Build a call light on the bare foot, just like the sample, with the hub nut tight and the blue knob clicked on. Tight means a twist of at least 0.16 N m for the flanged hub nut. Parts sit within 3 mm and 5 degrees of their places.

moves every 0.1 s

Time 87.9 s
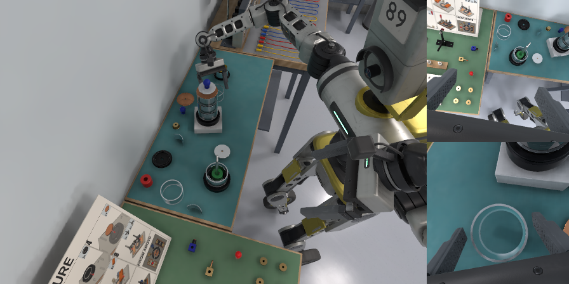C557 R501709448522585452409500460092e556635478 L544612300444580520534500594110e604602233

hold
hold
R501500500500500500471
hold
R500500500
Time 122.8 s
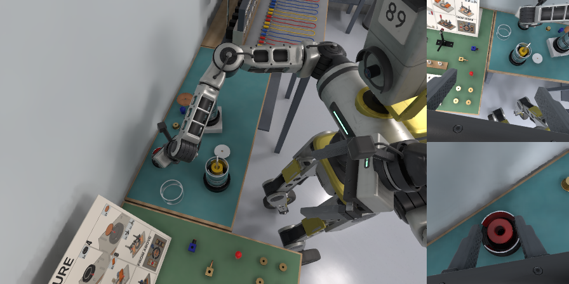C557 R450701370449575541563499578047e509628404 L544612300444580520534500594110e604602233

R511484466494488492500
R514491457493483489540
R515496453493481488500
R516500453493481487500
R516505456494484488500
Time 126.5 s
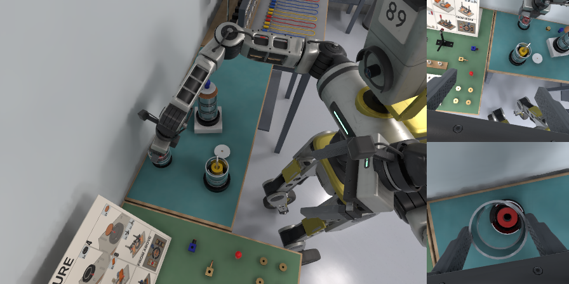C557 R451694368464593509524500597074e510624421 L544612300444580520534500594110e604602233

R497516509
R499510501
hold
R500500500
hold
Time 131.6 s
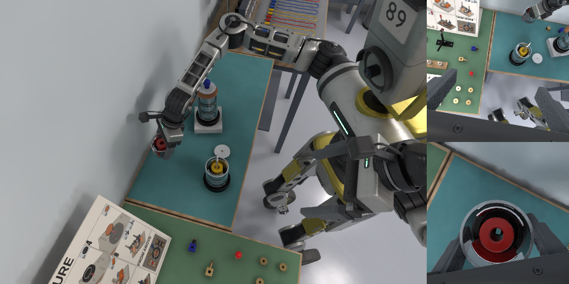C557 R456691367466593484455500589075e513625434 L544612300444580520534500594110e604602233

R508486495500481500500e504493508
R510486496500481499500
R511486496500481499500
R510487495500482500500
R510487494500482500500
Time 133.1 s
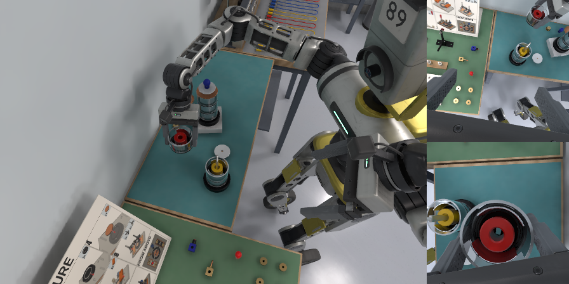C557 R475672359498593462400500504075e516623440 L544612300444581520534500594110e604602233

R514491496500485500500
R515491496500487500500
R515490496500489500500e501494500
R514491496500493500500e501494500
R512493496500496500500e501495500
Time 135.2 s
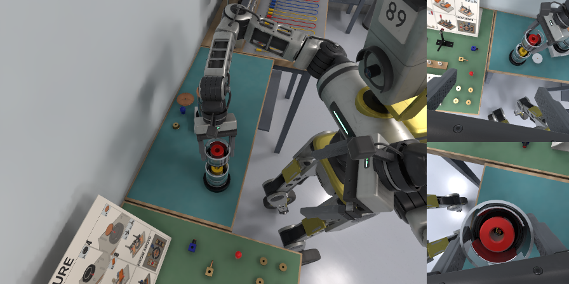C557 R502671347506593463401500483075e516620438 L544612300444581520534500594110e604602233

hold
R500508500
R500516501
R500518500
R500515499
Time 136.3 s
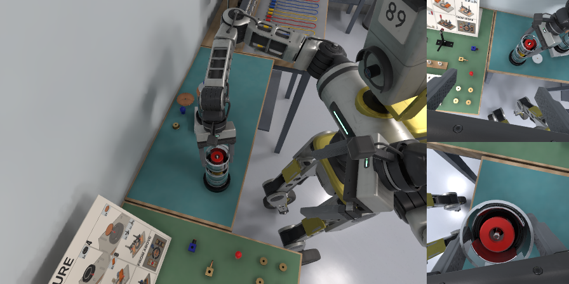C557 R502681347506593463401500483075e515624438 L544612300444581520534500594110e604602233

R500510500
R500519500
R500520500
R500513500
R500507500
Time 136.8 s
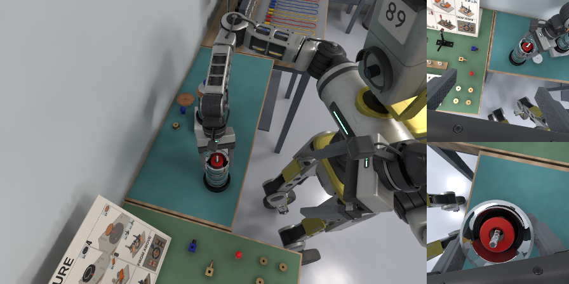C557 R502688347506593463401500483075e514627438 L544612300444581520534500594110e604602233

hold
hold
R500500500500500500517
hold
hold
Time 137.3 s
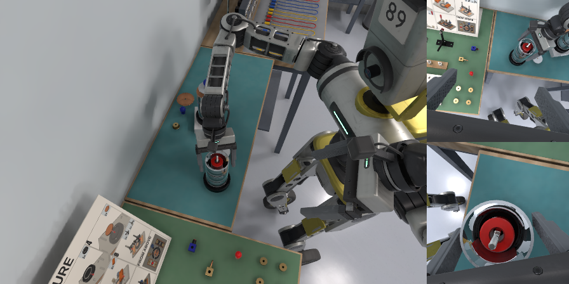C557 R502689347506593463401500483092e514627438 L544612300444580520534500594110e604602233

hold
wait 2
R498493507
R497484515
R496477521
R495475524
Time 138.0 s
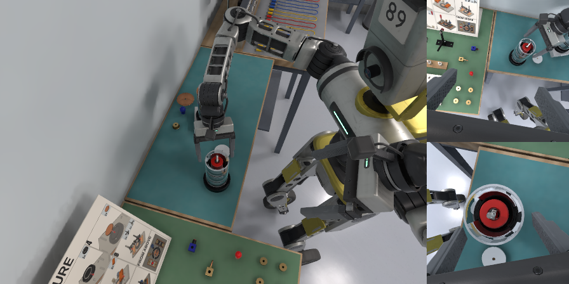C557 R501681354506593463401499483092e517625443 L544612300444580520534500594110e604602233

R493477528
R492480531
R493481534500499500500
R494483536500498500500
R495484536500497500500e518495520
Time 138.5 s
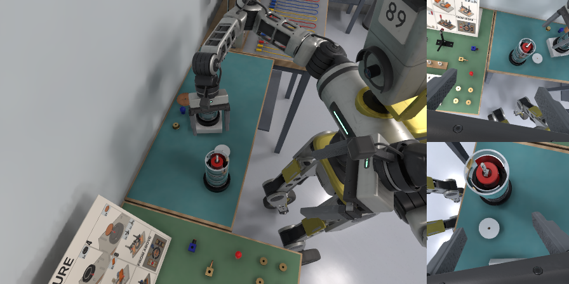C557 R497671372507592463402499481092e526624456 L544612300444580520534500594110e604602233

R497485536501496500500e518496519
R499485536502496500500
R499486537503495500500
R498488538504494501500
R497490539505495501500
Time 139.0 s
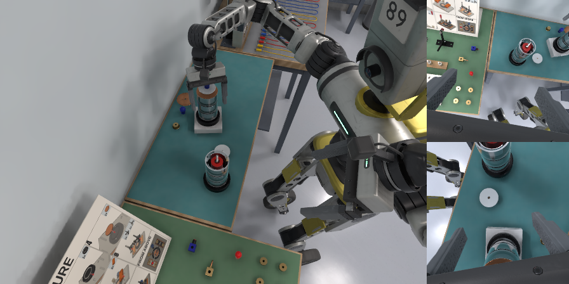C557 R496663393509594468404499472092e535623465 L544612300444580520534500594110e604602232

R498494540505495501500
R497497540505494501500
R495501540506494502500
R492505539506494502500
R489510536505494501500
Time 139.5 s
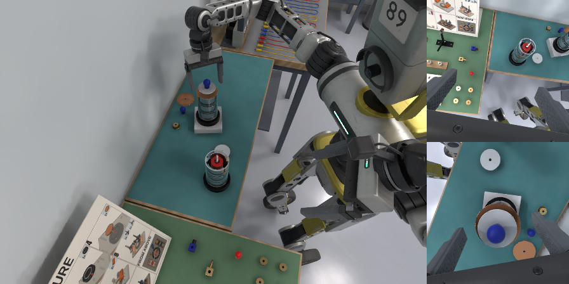C557 R493663414509597478408499461092e542625471 L544612300444580520534500594110e604602232

R486514534505494501500
R484518532505494502500
R482521530505494503500e500501500
R481523527505493503500e497499498
R480524524505493503500e495502497
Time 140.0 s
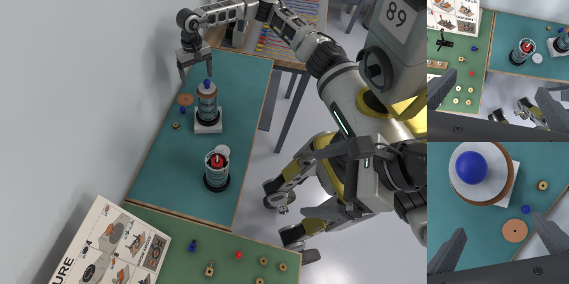C557 R483674431507599487413500450092e543627471 L544612300444580520534500594110e604602233

R480526521505493503500
R480528520505494503500
R480530518505494503500
R482532516505493503500
R484533514504494503500
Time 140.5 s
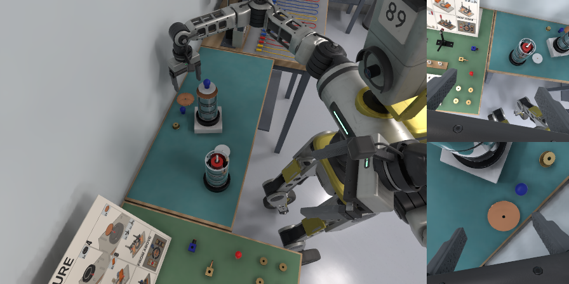C557 R473689440504600496420501441092e538630468 L544612300444580520534500594110e604602233

R486533512503495503500
R489535508503497503500
R492536505502498502500
R496531503
R499522501
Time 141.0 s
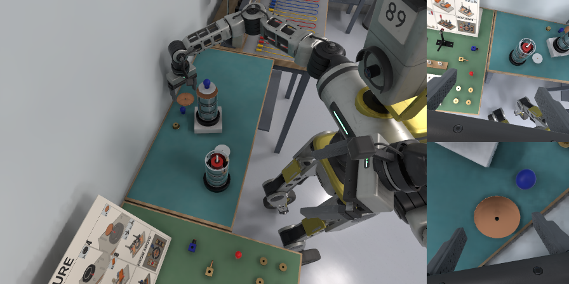C557 R468709444501600500423500436092e534635465 L544612300444581520534500594110e604602233

R500511500500500501500
R500504500
hold
hold
R500505501
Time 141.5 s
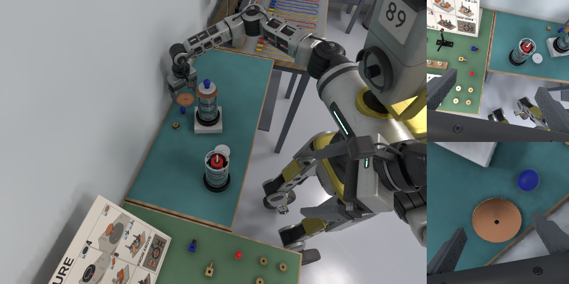C557 R468711444500600500423500436092e534636465 L544612300444580520534500594110e604602233

R499511502
R500514502
R500512502
R500507501
hold
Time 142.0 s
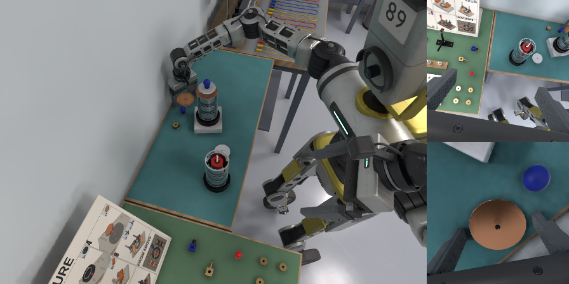C557 R468716445500600500423500436092e533638464 L544612300444580520534500594110e604602233

hold
R500500500500500500471
hold
hold
hold
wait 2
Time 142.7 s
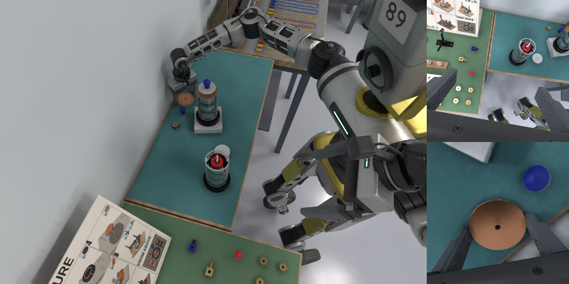C557 R468716445500600500423500436075e533638464 L544612300444580520534500594110e604602233

R501490502
R504479506e507489507
R510467515
R516460523
R520456524500499499500
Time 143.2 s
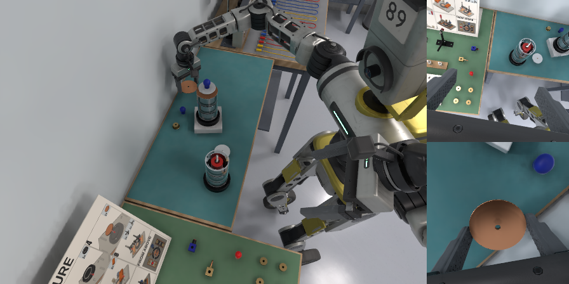C557 R473701452500600500423500436075e540633470 L544612300444581520534500594110e604602233

R522454520499499499500
R522453514499499499500
R521451507
R519450497499499498500
R519450487
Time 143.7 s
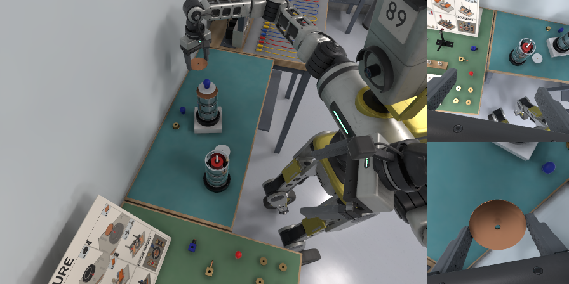C557 R483678457501600498424499435075e552630476 L544612300444581520534500594110e604602233

R519454475
R518459466499500499500
R515464459
R513468455
R512474452500499499500e482485489
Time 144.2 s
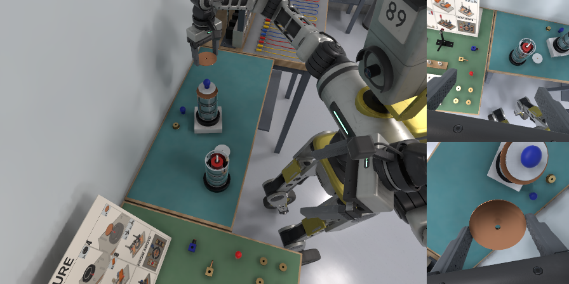C557 R492656439502600497424500434075e549626475 L544612300444581520534500594110e604602233

R510479450e480484487
R508484448e477485484
R506487447e476483481
R505490447500501500500
R505492446
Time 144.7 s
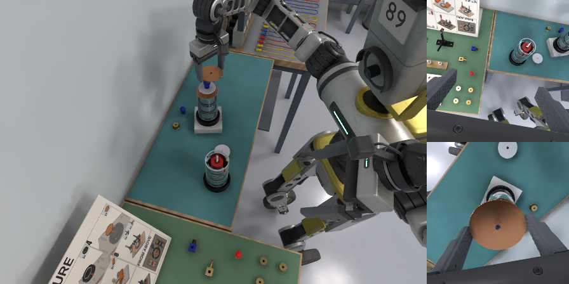C557 R497648408502600498424501435075e537617465 L544612300444581520534500594110e604602233

R504496445500501501500
R503499445
R502503445501501501500
R502507446e476488462
R502512447e479491462
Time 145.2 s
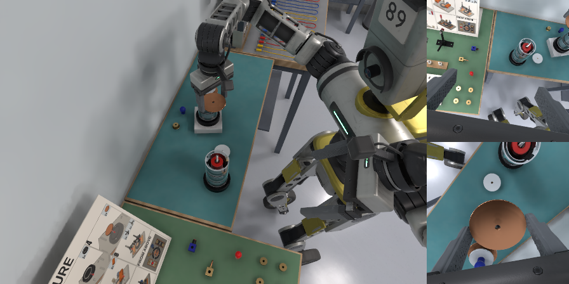C557 R499649378501600500423501436075e523611447 L544612300444581520534500594110e604602233

R502516449500500501500e481496463
R501524455e482503464
R501530463500501501500e485508470
R500530477e490510481
R499524490e495509493
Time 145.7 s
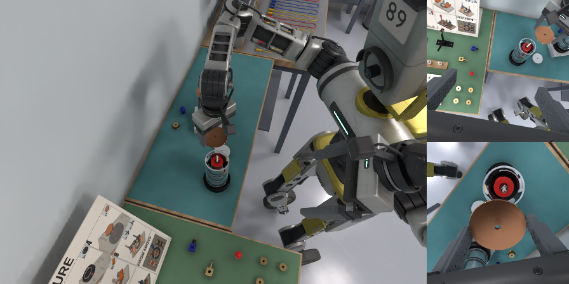C557 R500663358500600500423500436075e514612429 L544612300444581520534500594110e604602233

R499513498
hold
hold
hold
R501502493
R503505486
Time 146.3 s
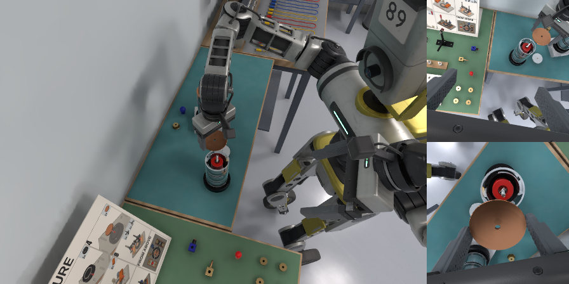C557 R500666357500600500423500436075e514614428 L544612300444581520534500594110e604602233

R504509480
R504511479
R503511485
R501509494
R500508499
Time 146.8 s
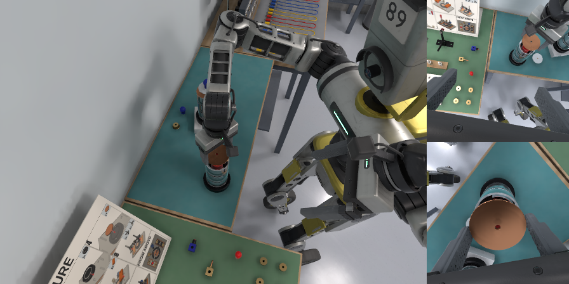C557 R502671349500600500423500436075e511616421 L544612300444581520534500594110e604602233

R500507500
hold
hold
hold
R500508500
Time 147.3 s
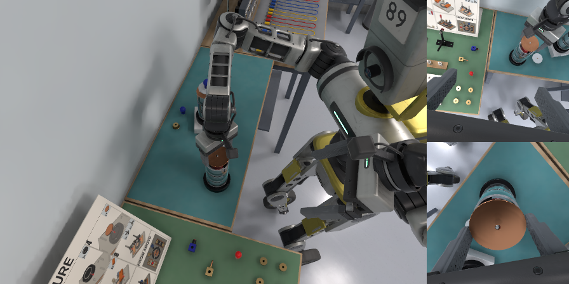C557 R502673349500600500423500436075e511617421 L544612300444580520534500594110e604602233

R500516499
R500517499
R501512499
R500506500
hold
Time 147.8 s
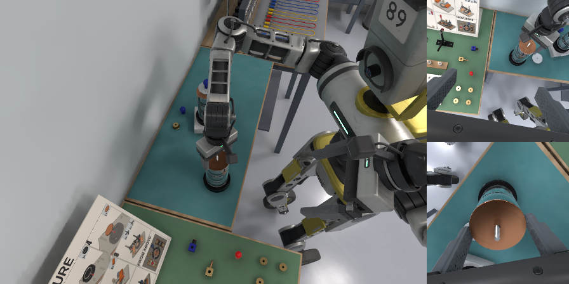C557 R502679349500600500423500436075e511620420 L544612300444580520534500594110e604602233

hold
R500500500500500500500
hold
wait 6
R500500500500500500514
R500500500500500500513
